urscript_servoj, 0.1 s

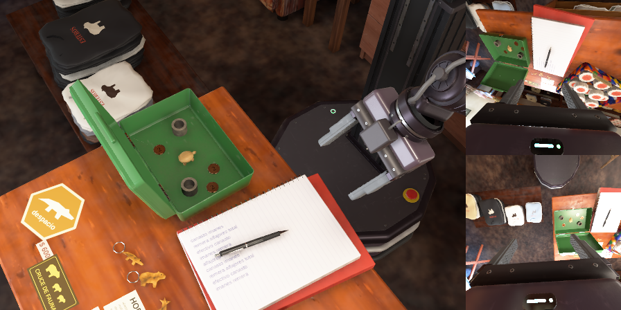R joints -40 146 58 100 -83 39 146, 476 -186 446, 0 0 -100, 0 100 0, 110. L joints -18 68 26 129 -74 -12 114, 435 303 277, 48 -27 -84, 9 96 -26, 79. Torso joints 795. Camera 797 576 966, -29 -46 -84, -84 54 0
servoj([-0.6968, 2.5551, 1.0062, 1.7370, -1.4523, 0.6838, 2.5549]) # right
rq_move(0) # right
servoj([-0.3093, 1.1824, 0.4483, 2.2567, -1.2977, -0.2126, 1.9927]) # left
rq_move(72) # left
set_torso([0.795])

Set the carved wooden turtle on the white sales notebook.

servoj([-0.7012, 2.5543, 1.0029, 1.7351, -1.4490, 0.6800, 2.5533]) # right
servoj([-0.2624, 1.2604, 0.2647, 2.2811, -1.1712, -0.2877, 2.0468]) # left
set_torso([0.797])
